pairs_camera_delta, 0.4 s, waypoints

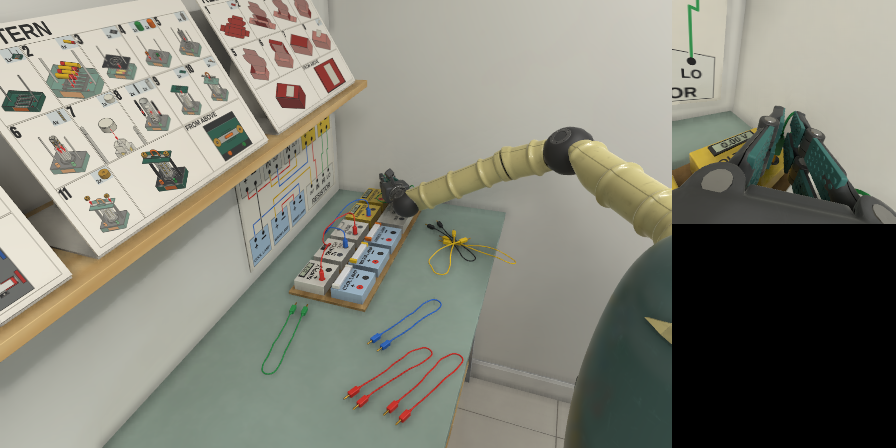R 174 -151 1679, -18 -38 91, 98 -15 14, 11. Base. Camera 1647, -6 -86 -51

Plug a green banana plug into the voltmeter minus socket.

position x=+1 y=+2 z=+4 rotation rx=-0.3 ry=-0.3 rz=+0.1 grip=-11 | base forward=+0 left=+0 turn_left=+0.0
